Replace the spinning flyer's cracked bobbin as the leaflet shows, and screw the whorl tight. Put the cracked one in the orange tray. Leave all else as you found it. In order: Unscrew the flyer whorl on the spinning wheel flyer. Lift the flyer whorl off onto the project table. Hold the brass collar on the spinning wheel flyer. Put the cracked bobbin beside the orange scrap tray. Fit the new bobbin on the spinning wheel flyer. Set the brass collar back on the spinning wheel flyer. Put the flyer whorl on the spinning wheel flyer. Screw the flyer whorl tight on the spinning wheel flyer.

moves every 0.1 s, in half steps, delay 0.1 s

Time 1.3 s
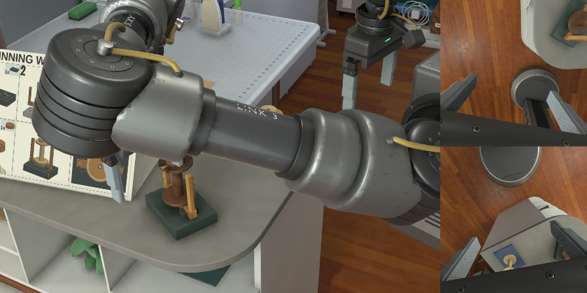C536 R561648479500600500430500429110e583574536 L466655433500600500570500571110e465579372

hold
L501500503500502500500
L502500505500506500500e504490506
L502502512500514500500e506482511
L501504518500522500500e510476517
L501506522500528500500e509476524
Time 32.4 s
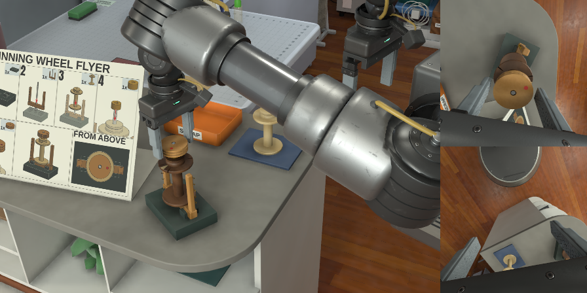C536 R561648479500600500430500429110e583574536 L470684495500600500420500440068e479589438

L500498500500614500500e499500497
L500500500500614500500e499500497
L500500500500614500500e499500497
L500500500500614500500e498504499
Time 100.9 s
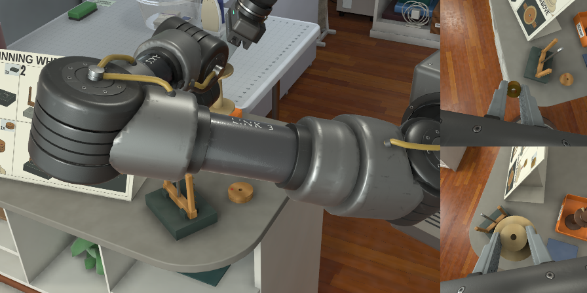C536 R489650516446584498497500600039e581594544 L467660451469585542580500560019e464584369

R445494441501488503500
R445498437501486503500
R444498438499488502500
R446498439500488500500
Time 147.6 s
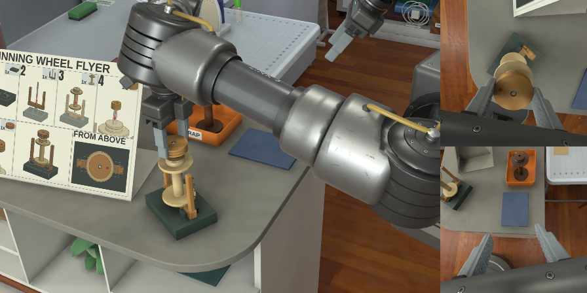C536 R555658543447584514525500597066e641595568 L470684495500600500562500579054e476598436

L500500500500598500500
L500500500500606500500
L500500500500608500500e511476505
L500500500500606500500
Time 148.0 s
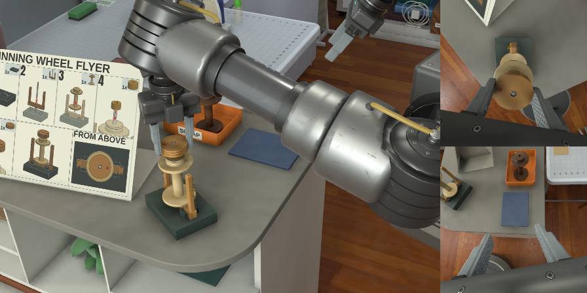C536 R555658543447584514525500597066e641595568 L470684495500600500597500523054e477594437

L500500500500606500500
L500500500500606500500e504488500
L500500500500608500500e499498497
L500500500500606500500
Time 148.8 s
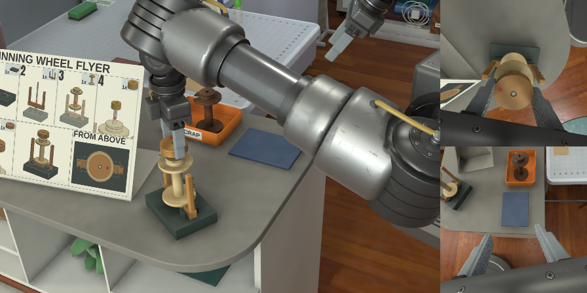C536 R555658543447584514525500597066e641595568 L471684495500600500532500405054e479590438

L500500500500608500500e498504499
L500500500500606500500
L500500500500606500500e498502499
L500500500500606500500e498504499
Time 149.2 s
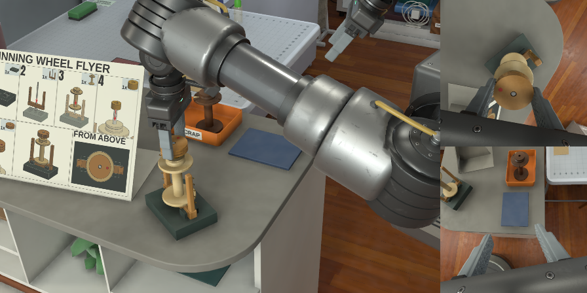C536 R555658543447584514525500597066e641595568 L471684495500600500459500409054e479590438

L500500500500608500500
L500500500500608500500e500500500
L500500500500608500500e498504499
L500500500500606500500
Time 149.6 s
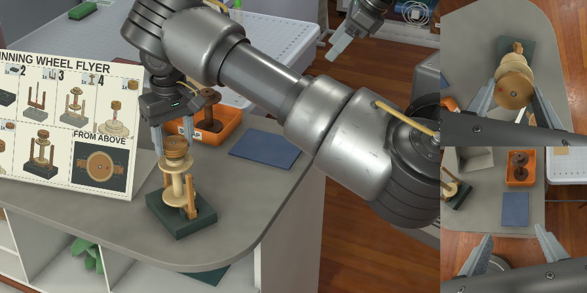C536 R555658543447584514525500597066e641595568 L471684495499600500405499469054e479590437

L500502500500608500500e498502499
L500502500500608500500
L500502500500606500500e497506501
L500502500500606500500
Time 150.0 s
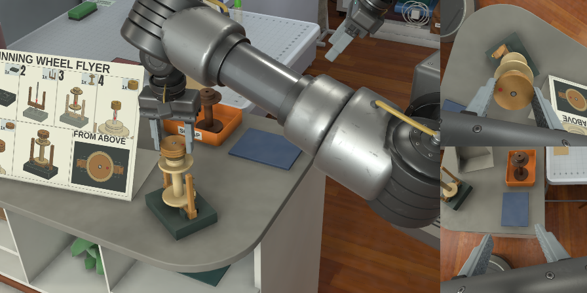C536 R555658543447584514525500597066e641595568 L470684495499600500409499541054e479590437

L500500500500606500500e500500500
L500500500500608500500e498504499
L500500500500604500500
L500500500500594500500
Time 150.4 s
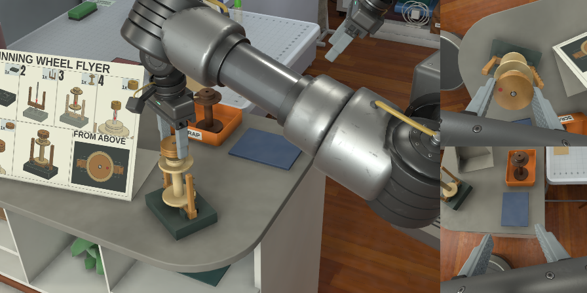C536 R555658543447584514525500597066e641595568 L470684495500600500460500592054e479590438

L500500500500580500500
L500500500500558500500
L500500500500540500500
L500500500500520500500
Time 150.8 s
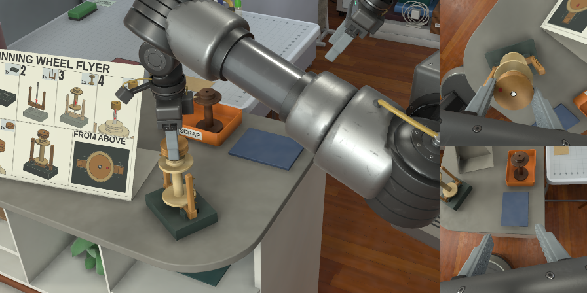C536 R555658543447584514525500597066e641595568 L470684495500600500500500600054e480587438

hold
hold
L501500498500500500514
hold
hold
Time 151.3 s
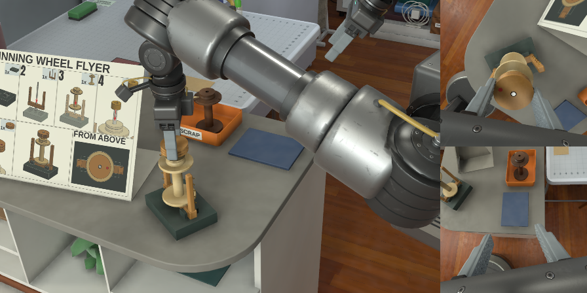C536 R555658543447584514525500597066e641595568 L470684495500600500506500600054e481587438

L500500500
hold
hold
L500500500500488500500
L500500500500472500500
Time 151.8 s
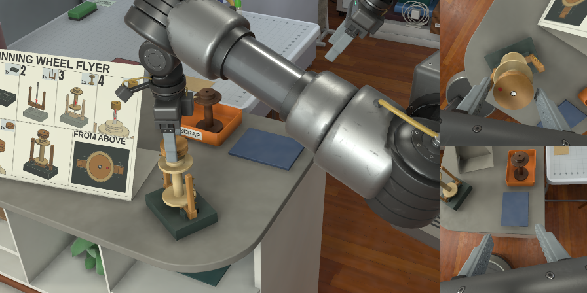C536 R555658543447584514525500597066e641595568 L470684495500600500506500600068e481587438

L498500499500450500500
L498500499500432500500
L500500500500410500500
L503500499500396500500
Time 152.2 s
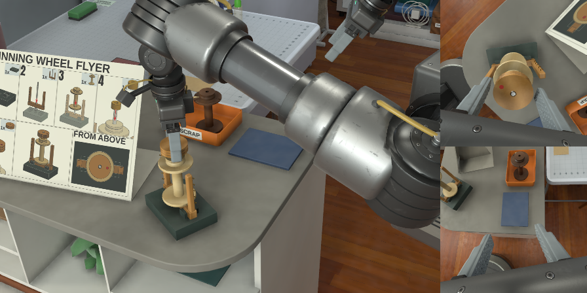C536 R555658543447584514525500597066e641595568 L470684495500600500468500595068e479590438

L500500500500388500500
L500500500500386500500
L500500500500386500500
L501502498500386500500
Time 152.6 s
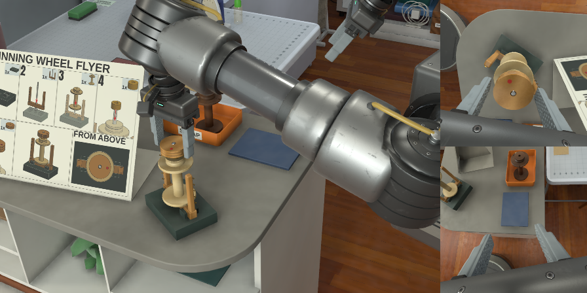C536 R555658543447584514525500597066e641595568 L470684495500600500416500554068e477594437

L500500500500386500500e496510498
L498500499499384502500e502496501
L500498500499386502500e502496501
L503500499500386500500e500498500
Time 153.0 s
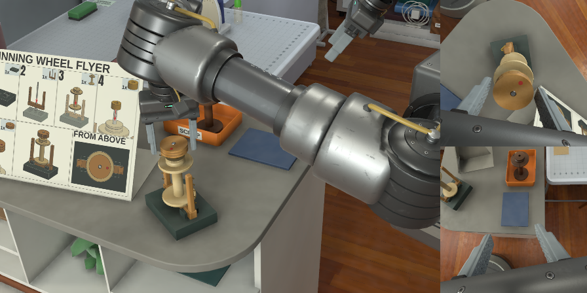C536 R554658543447584514525500597066e641595568 L470684495500600500402500478068e476596436

L500500500500386500500
L500500500500386500500e500500500
L500500500500386500500e501496498
L500500500500384500500e501496498
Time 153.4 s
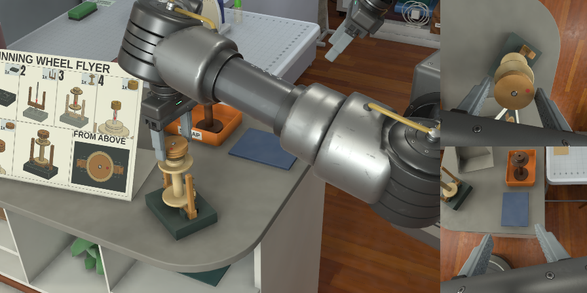C536 R555658543447584514525500597066e641595568 L471684495500600500446500416068e476597437

L500498500500384500500e502496501
L501500498500386500500
L500500500500386500500e500500500
L500502500500386500500e500500500
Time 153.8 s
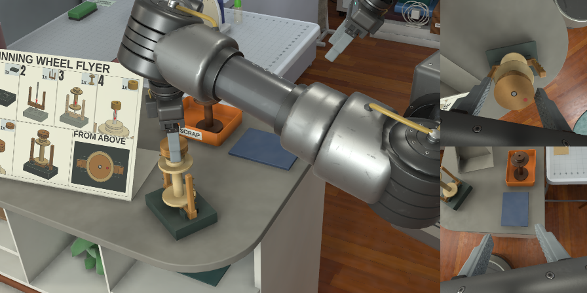C536 R555658543447584514525500597066e641595568 L471684495500600500523500403068e476596436

L500498500500386500500e502494501
L503498499500386500500e500498500
L500500500500386500500e500500500
L500500500500386500500e502498501
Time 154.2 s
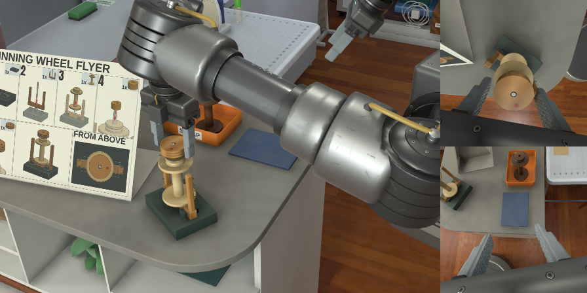C536 R555658543447584514525500597066e641595568 L471684495500600500590500456068e476596436

L500500500500386500500
L500498500500386500500e500500500
L500500500500386500500
L498500499500388500500e500500500
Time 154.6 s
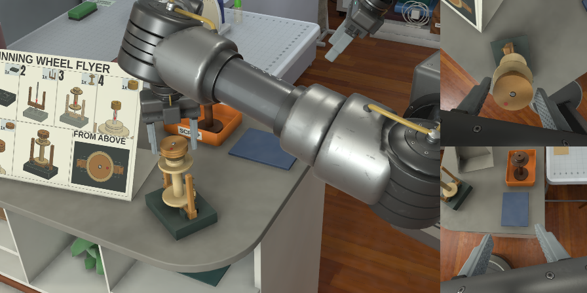C536 R555658543447584514525500597066e641595568 L471684495500600500597500524068e476597436

L501502498501400498500e499498497
L500500500500414500500
L500498500500438500500
L500500500500458500500
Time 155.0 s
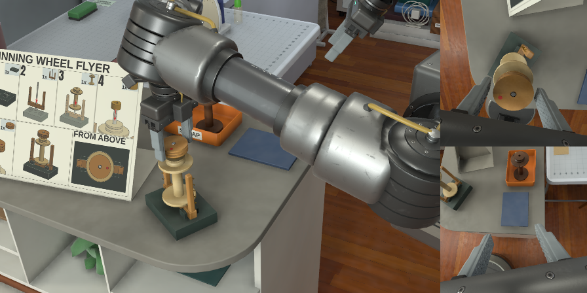C536 R555658543447584514525500597066e641595568 L470684495500600500559500581068e476597436

L500500500500478500500
hold
L501500498
hold
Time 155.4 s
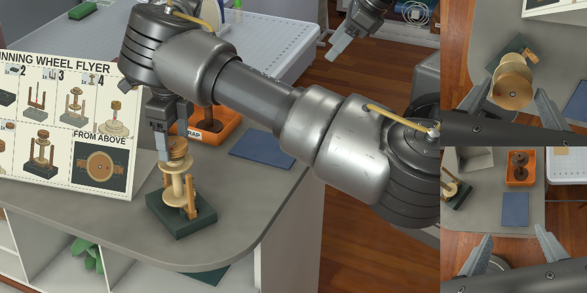C536 R555658543447584514525500597066e641595568 L470684495500600500542500591068e476598436

hold
hold
L500500500500500500460
L500500500500500500460
L500500500500500500460
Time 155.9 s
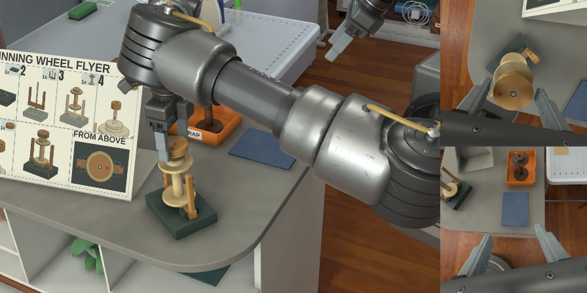C536 R555658543447584514525500597066e641595568 L470684495500600500542500591065e475598436

L500500500500502500460
L500498500500500500490
L500498500500500500490
L500498500500500500490
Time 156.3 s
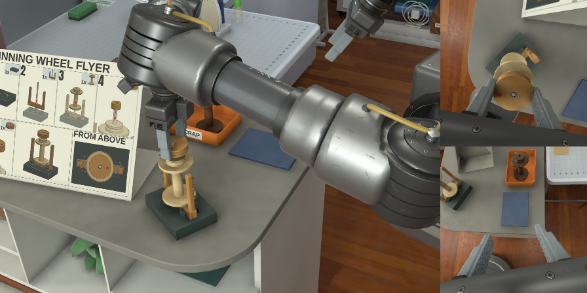C536 R555658543447584514525500597066e641595568 L470684495500600500542500591053e476598436

hold
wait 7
L501498498500510500500
L501498498500520500500
L501498498500536500500
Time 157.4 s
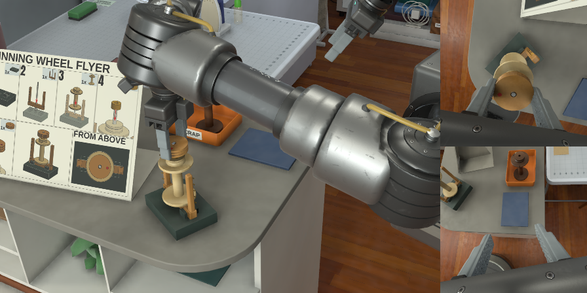C536 R554658543447584514525500597066e641595568 L470684495500600500546500589053e476598436

L500498500500550500500
L500498500500568500500
L500498500500578500500e508476501
L500498500500584500500
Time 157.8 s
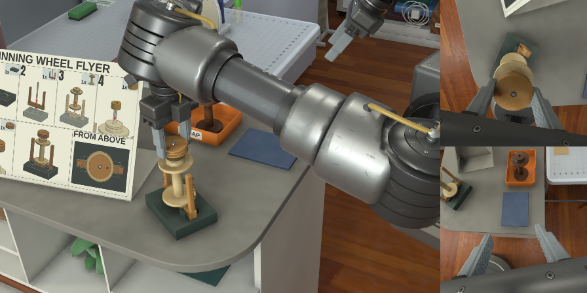C536 R555658543447584514525500597066e641595568 L470684495500600500581500559053e476596437

L500498500500584500500
L500498500500586500500
L500498500500586500500
L501498498502586501500
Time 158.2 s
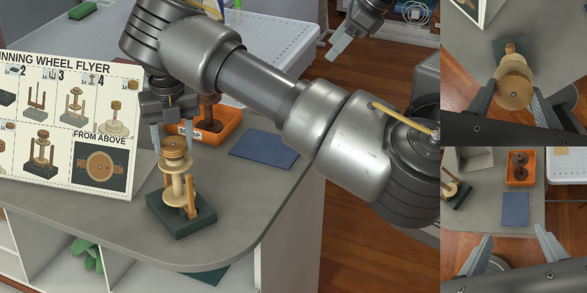C536 R555658543447584514525500597066e641595568 L470684495501600500600499504053e478592437

L501498498502586501500
L500498500500586500500
L500498500500586500500e503498503
L500498500500586500500
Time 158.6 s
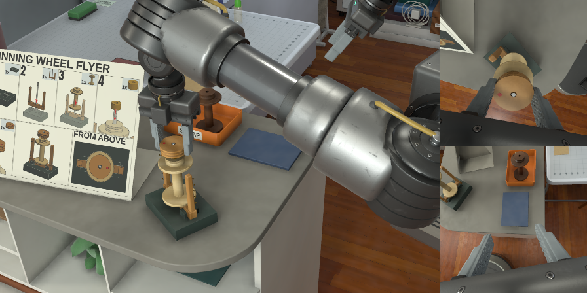C536 R555658543447584514525500597066e641595568 L471684495501600500585499448053e479590438

L500498500500586500500e498504499
L500498500500586500500
L500498500500584500500e498504499
L501498498502586501500
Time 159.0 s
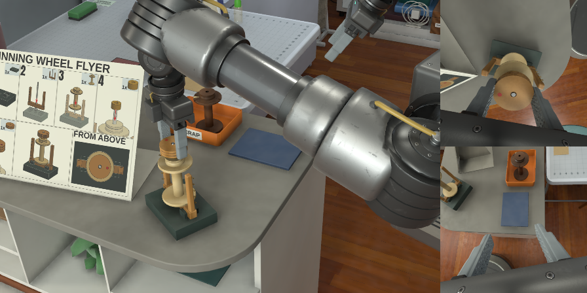C536 R554658543447584514525500597066e641595568 L470684495501600500548499412053e479590438

L501498498502586501500e499496497
L500498500500586500500e500502500
L500498500500586500500
L500498500500586500500e499504502
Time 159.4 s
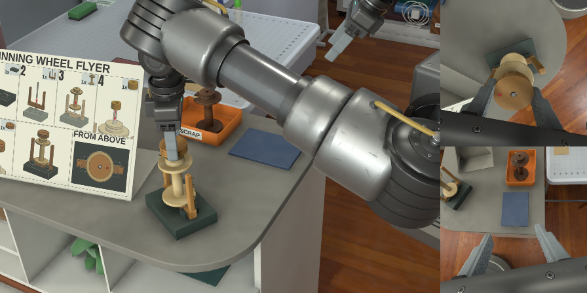C536 R555658543447584514525500597066e641595568 L470684495500600500491500400053e479590437

L502498501500586500500
L500500500500586500500e498504499
L500500500502586501500
L501500498502586501500e497500497
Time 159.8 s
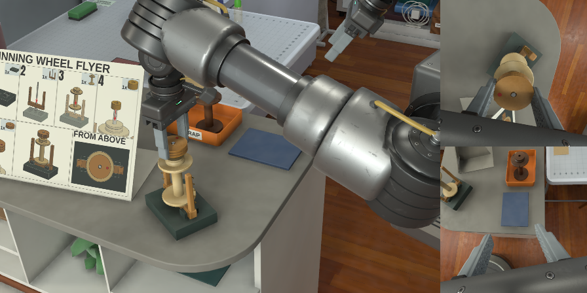C536 R555658543447584514525500597066e641595568 L470684495500600500437500422053e479590438

L500498500500586500500
L500498500500586500500e498504499
L500498500500586500500
L501498498500584500500e496506498
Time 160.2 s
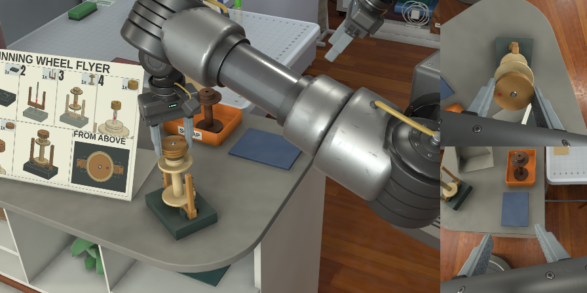C536 R555658543447584514525500597066e641595568 L470685495500600500402500478053e479590437

L501498498500584500500
L501498498500586500500e500498500
L501498498500586500500e502496501
L500498500500586500500e500500500
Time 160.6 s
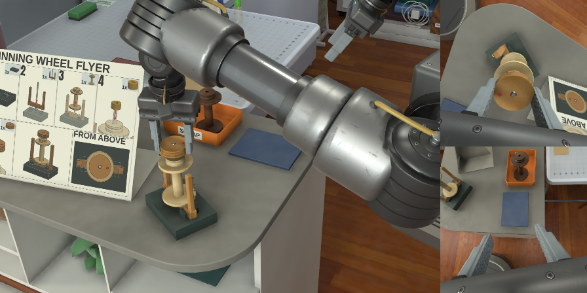C536 R554658543447584514525500597066e641595568 L470685494500600500407500536053e479590437

L500498500500586500500e500500500
L500498500500586500500e499504502
L500498500500584500500
L500498500500586500500e504494502
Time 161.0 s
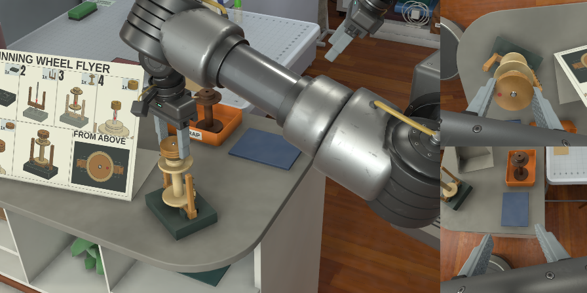C536 R554658543447584514525500597066e641595568 L470685495500600500437500578053e479590437

L502498501500584500500
L502498501500576500500
L500498500500562500500
L501498498500546500500
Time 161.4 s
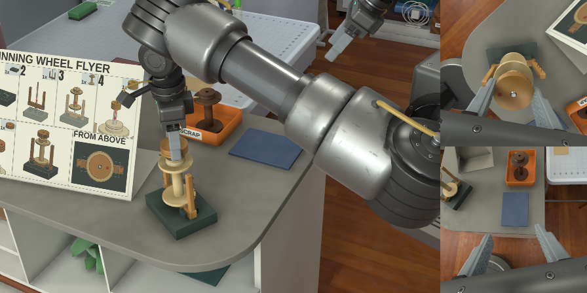C536 R554658543447584514525500597066e641595568 L470685495500600500487500599053e480588438

L501498498500532500500
L501498498500516500500
hold
hold
